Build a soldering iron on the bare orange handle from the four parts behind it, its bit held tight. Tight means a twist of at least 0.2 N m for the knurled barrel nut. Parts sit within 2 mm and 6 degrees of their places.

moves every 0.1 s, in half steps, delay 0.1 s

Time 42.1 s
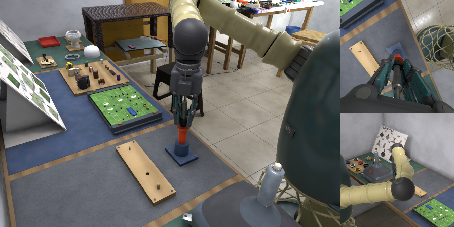C534 R514602402500600499596500471024e520542522

R500504500500604500500
R500504500500606500500e515462495
R501504498500604500500
R501504498500604500500e516464494
R503504499500604500500
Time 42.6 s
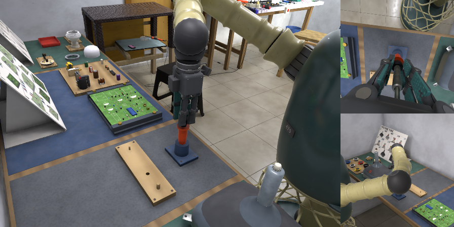C534 R514602402499600500530500404024e524532521

R500504500500606500500e518462493
R500504500498608499500
R500504500498610499500e521458491
R500504500500610500500
R500504500500610500500e524454484
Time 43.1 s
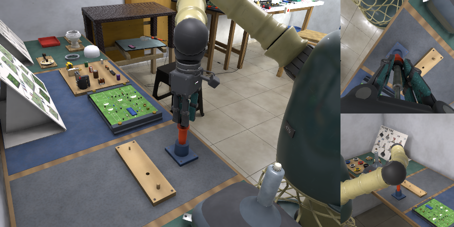C534 R514602402499600500436500424024e530520519

R500504500500610500500
R500504500500608500500e528450479
R501502498500610500500
R501502498500610500500e532448475
R502502501500610500500
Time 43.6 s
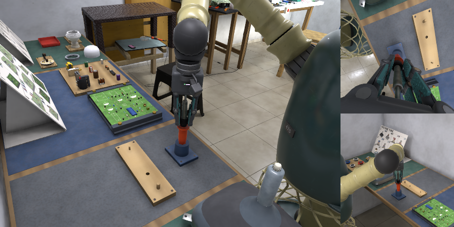C534 R514602402500600501401500516024e538506513

R500502500498610499500e537446470
R501502498500608500500e539446464
R501502498500608500500
R500502500500610500500e545442454
R500502500500610500500
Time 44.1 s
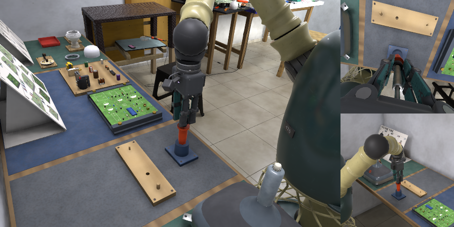C534 R514602402500600500463500593024e548491504

R500500500500608500500e553442442
R501500498500608500500
R501500498500608500500e557446431
R500500500500608500500e557450426
R500500500500608500500e559454421
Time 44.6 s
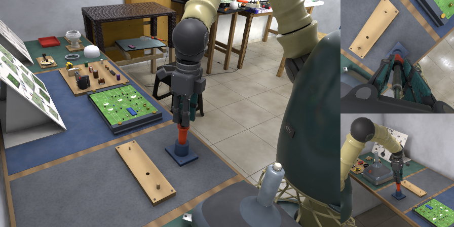C534 R514602402501600500561500580024e563476488

R500500500502608501500e560458415
R501500498502608501500
R500500500502608501500e561468406
R500500500502608501500
R500500500502580501500
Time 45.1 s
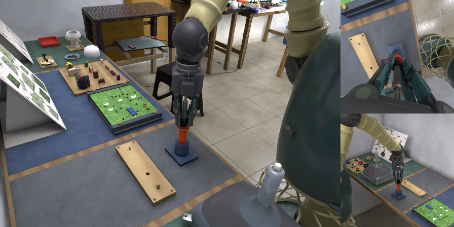C534 R514602402500600499599500489024e579465465

R500500500502536501500
hold
hold
hold
R500500500502498501514
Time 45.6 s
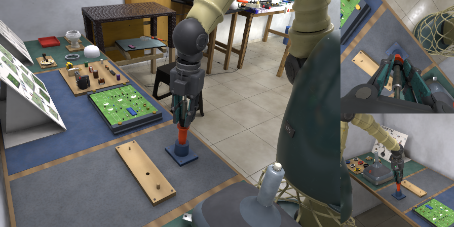C534 R514602402500600499589500454024e585463455

R500500500500500500510
hold
hold
hold
R501498498500472500500e486504529
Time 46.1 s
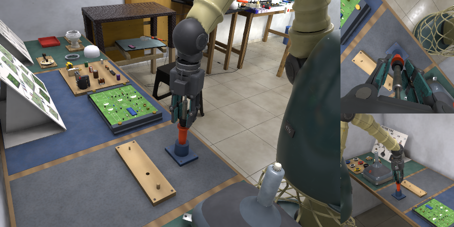C534 R514602402500600499589500454034e585463455

R503498499500430500500e461512566
R499500502500404500500
R500500500500396500500e443528589
R501500498500396500500
R500500500500396500500e440540585
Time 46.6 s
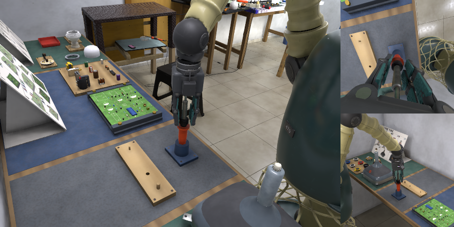C534 R514602402500600500599500517034e575467471

R500500500500396500500
R500502500500396500500e439548578
R501500498500398500500
R500500500500398500500e442556567
R501500498500396500500
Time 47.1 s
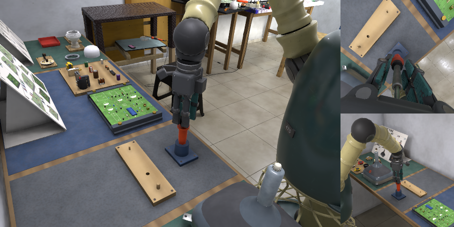C534 R514602402500600500541500591034e559479492

R501500498501398498500e447558554
R501500498501396498500
R498502499500398500500e455558544
R499502502500396500500
R500500500500396500500e459558535
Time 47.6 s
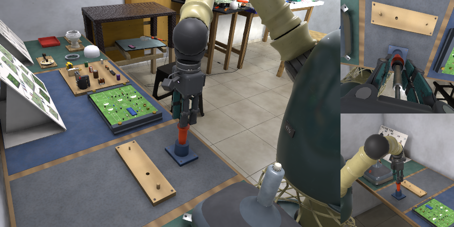C534 R514602402500600500446500584034e546495507

R501500498500398500500
R500502500500398500500e465554526
R500500500500396500500e466556525
R500500500500396500500
R501500498500396500500e471550516
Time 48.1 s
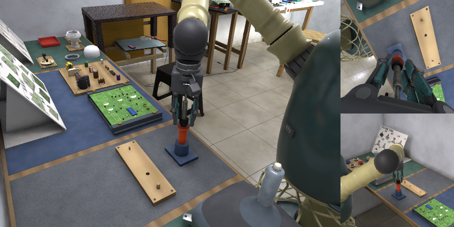C534 R514602402500600500400500502034e536510515

R501500498500396500500
R500502500500398500500e474548515
R502500501500398500500
R501500498500396500500e476546510
R501500498500396500500
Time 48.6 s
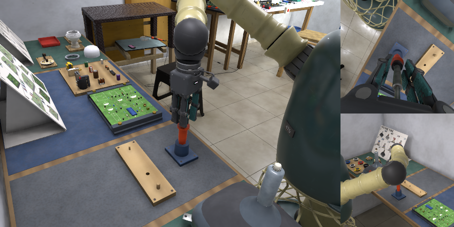C534 R514602402499600500443500418034e529522519

R500502500500396500500e480544507
R500500500500396500500
R500500500500396500500e481542503
R501498498500396500500e481542503
R501500498500398500500
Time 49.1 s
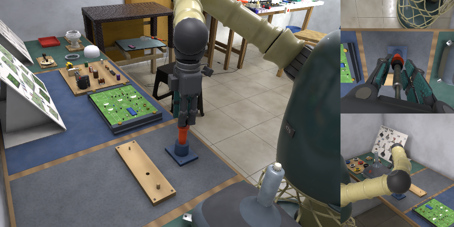C534 R514602402499600500538500407034e523534522

R500500500500398500500e484538502
R501500498500424500500
R498502499500464500500
hold
R501500498500500500466
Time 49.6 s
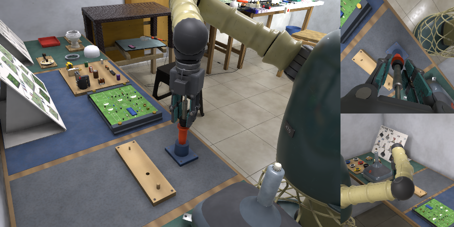C534 R514602402500600499590500457034e520542522

hold
hold
hold
hold
R502500501500528500500
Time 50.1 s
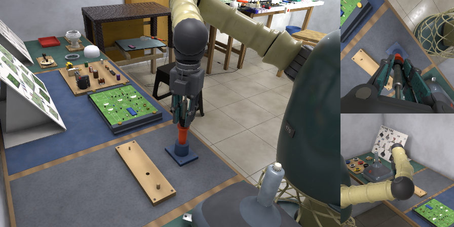C534 R514602401500600499590500457025e520542522

R502500501500570500500e510478498
R502500501500596500500
R500500500500602500500e515464495
R501500498500602500500
R501500498500602500500e516464494
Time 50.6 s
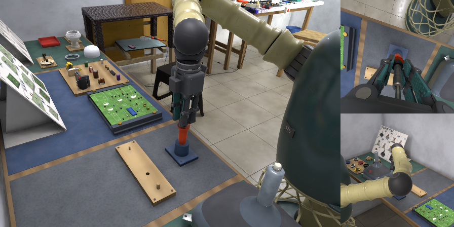C534 R514602402499600500547500412025e523535522

R501500498500604500500
R500500500498606499500e518462493
R500500500498608499500
R501500498500610500500e521456491
R501500498500608500500
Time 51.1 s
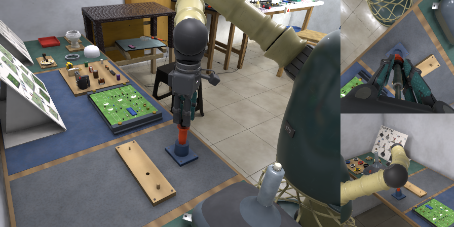C534 R514602402500600500451500413025e528523520

R500500500500608500500e525454487
R500500500500608500500e526454485
R501500498500608500500e527450481
R501500498502608501500e529448478
R500500500502608501500
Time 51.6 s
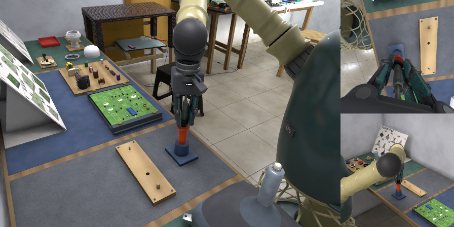C534 R514602402500600500400500497024e535511516

R500500500500608500500e535446474
R500498500500608500500
R501498498500608500500e541444465
R501500498500610500500e542444461
R501500498500608500500e545442456
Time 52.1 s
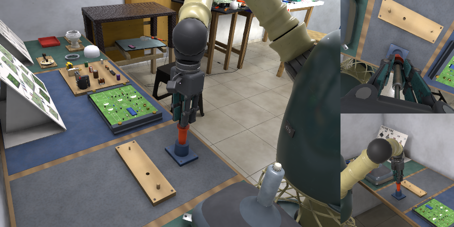C534 R514602402501600500445500584024e545496507

R500500500500608500500e549442451
R500498500500608500500e551442446
R501498498502608501500e554442438
R501498498502608501500
R500498500502608501500e562446426
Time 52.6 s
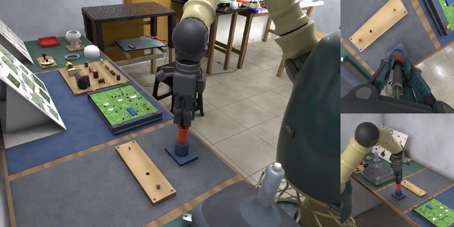C534 R514602402501600500544500590024e558480493

R500498500500608500500
R500498500500608500500e561456417
R500498500502608501500
R500498500502608501500e562466409
R502498501502608501500
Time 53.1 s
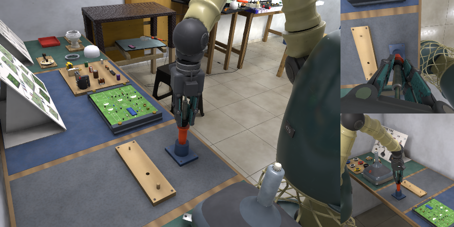C534 R514602402500600499600500509024e575467471

R502498501500608500500e557480407
R501498498500592500500
R501498498500548500500
hold
hold
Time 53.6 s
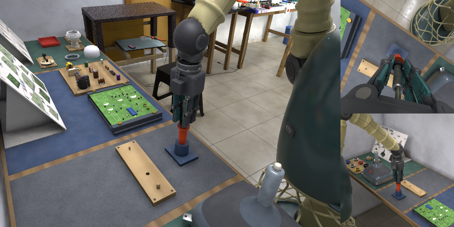C534 R514602402499600500573500432024e588462450

hold
hold
R500500500501500498515
R500500500500500500510
R500500500500500500500
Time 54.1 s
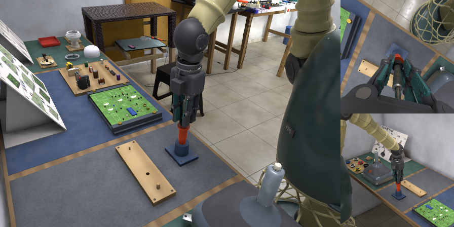C534 R514602402499600500573500432026e588462450

hold
R500500500500484500500
R502500501500442500500e469508558
R502500501500406500500
R499500502500392500500e439522598
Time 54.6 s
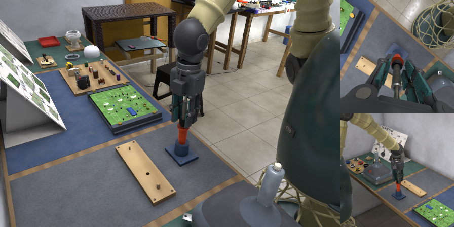C534 R514602401499600500585500448034e585463455

R500500500500390500500
R500500500501392498500e437534593
R498500499501392498500
R498500499500392500500e436546586
R501500498500392500500
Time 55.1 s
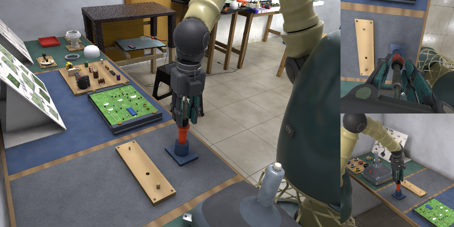C534 R514602402500600500589500546034e569471480

R500502500500392500500e440556575
R500502500501394498500
R500502500501394498500e443560563
R502500501500392500500
R502500501500392500500e450562553
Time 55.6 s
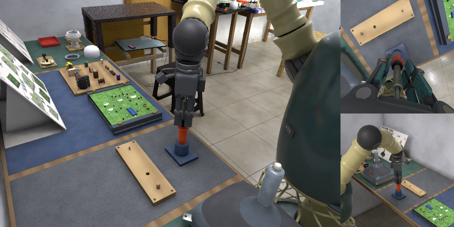C534 R514602402500600500507500600034e553486499

R501500498500392500500
R498502499500392500500e455560540
R500500500501392498500
R500500500501392498500e462558529
R501500498500392500500
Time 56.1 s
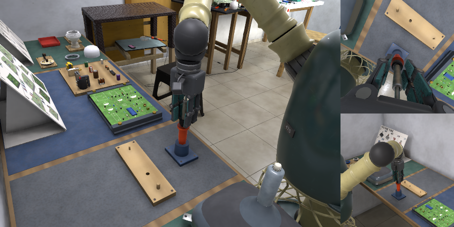C534 R514602403500600501418500557034e540502511

R501502498500392500500e466556525
R501500498500392500500
R501502498500392500500e471554518
R501500498500390500500
R500500500500392500500e474550515
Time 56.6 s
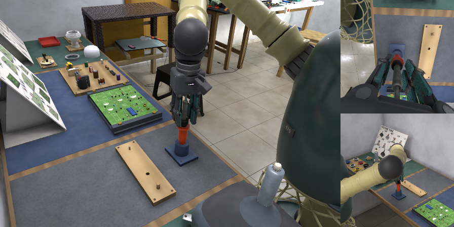C534 R514602402499600500409500459034e532517518

R500500500500392500500
R500502500500392500500e478546510
R500500500500392500500e479546509
R500500500500394500500e480544507
R501500498500396500500e481540503
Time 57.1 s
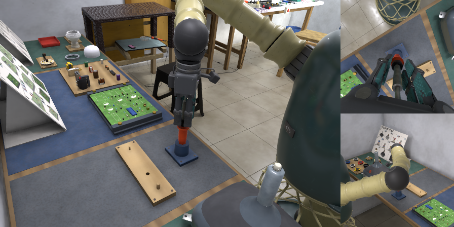C534 R514602402499600500488500401034e526529521

R501500498500396500500e482540501
R500500500502398501500
R500502500502398501500e484538502
R501500498500404500500
R500502500501440498500
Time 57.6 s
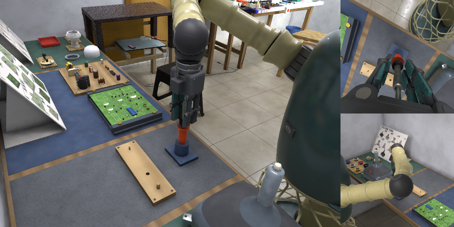C534 R514602402499600500575500434034e521540522

R500500500500478500500
hold
R501500498500500500466
hold
hold
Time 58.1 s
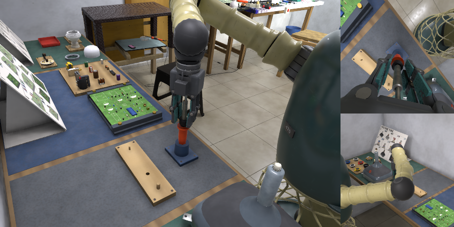C534 R514602402500600499590500457030e520542522

hold
R500500500500508500500
R500500500500544500500e504490502
R500500500500582500500
R500500500500600500500e513466499
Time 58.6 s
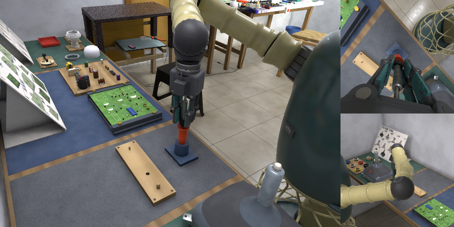C534 R514602402500600500583500445025e520541522

R500500500500602500500
R500500500500604500500e517464496
R500498500500604500500
R500498500500606500500e518462494
R500500500500608500500
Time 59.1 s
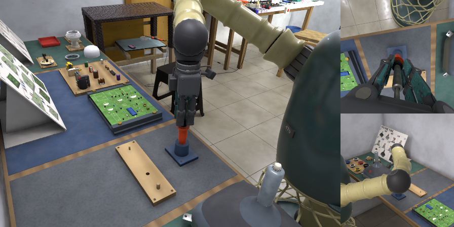C534 R514602402500600500502500400025e525531521

R500498500500608500500e519458491
R500498500500608500500
R500498500500608500500e524454489
R500500500500608500500e525454487
R501500498502610501500e526450485
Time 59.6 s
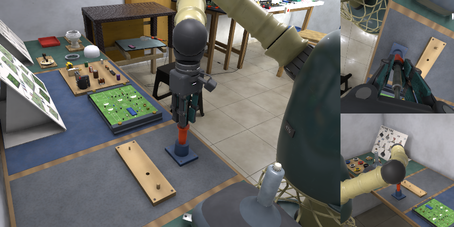C534 R514602402500600500416500446025e531519519

R501500498502610501500
R501500498499608502500e531448478
R500500500499608502500e531450478
R500500500500608500500
R498500499500608500500e537444468
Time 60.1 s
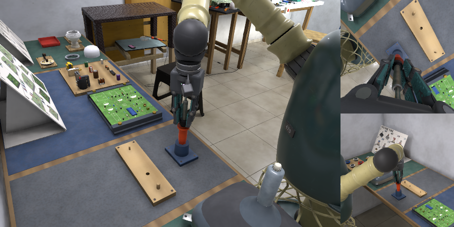C534 R514602402500600500410500544025e538505513

R501500498502608501500e539446464
R498500499502610501500
R498500499502608501500e546440452
R500500500502608501500
R500500500500610500500e552440444
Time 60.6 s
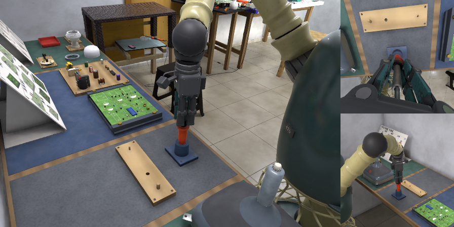C534 R514602402501600500492500600025e549490503

R500500500502608501500e552444439
R498500499502608501500
R500500500502608501500e559446423
R500500500502608501500
R500500500502608501500e562454415
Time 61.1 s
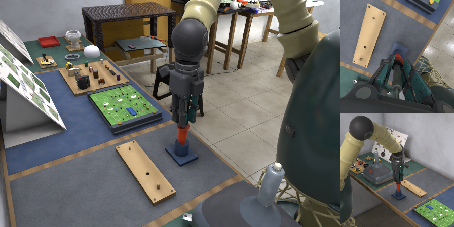C534 R514602402501600499581500558025e564474485

R500500500502608501500
R500500500502608501500e563466407
R500500500502608501500
R500500500502606501500e558480403
R501500498502574501500
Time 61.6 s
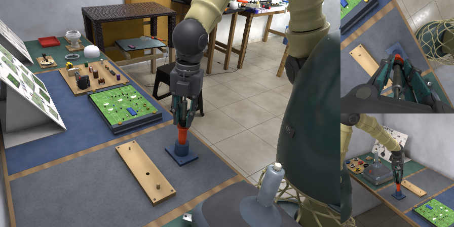C534 R514602402500600499592500460025e581465461

R500500500500532500500
hold
R500500500500500500500
hold
hold
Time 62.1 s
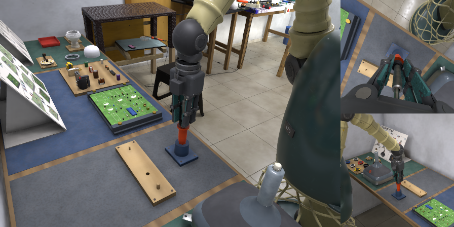C534 R514603402500600499573500432025e586463453

hold
R500500500500500500515
R500500500500500500509
hold
hold
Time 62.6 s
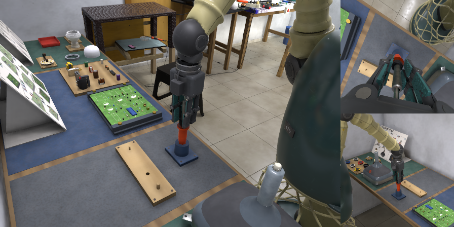C534 R514603402500600500573500432034e586463452

R500500500500498500500
R500500500500466500500
R502500501500422500500e460510570
R501500503500398500500e443520593
R499500502500392500500
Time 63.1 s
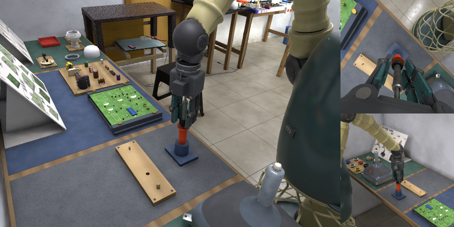C534 R514603402500600500589500455034e582464459

R499500497500392500500e438534591
R499500497500392500500
R499500502500394500500e437544586
R500500500500394500500
R501500498501392498500e438554576
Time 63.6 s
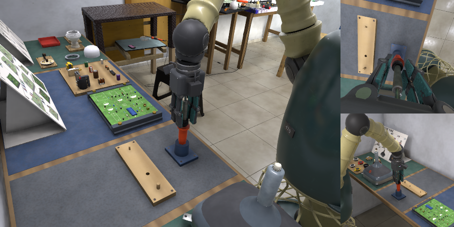C534 R514602402500600500585500553034e566473484

R501500498501392498500
R500500500500392500500e444560565
R503500499500392500500
R502500501500394500500e450562551
R500500500501392498500
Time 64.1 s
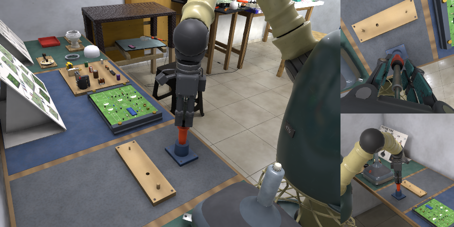C534 R514602402500600500498500600034e550488502

R500500500501392498500e457560540
R501500498500392500500e458560537
R501500498500392500500
R500500500500392500500e464556528
R500500500500392500500
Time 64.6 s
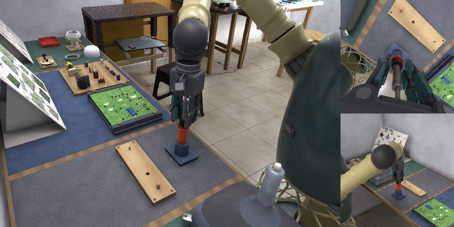C534 R514602402500600500413500550034e539504513

R500502500500392500500e469554522
R501500498500392500500
R501500498500392500500e473550517
R500500500500392500500e472552514
R500500500500392500500
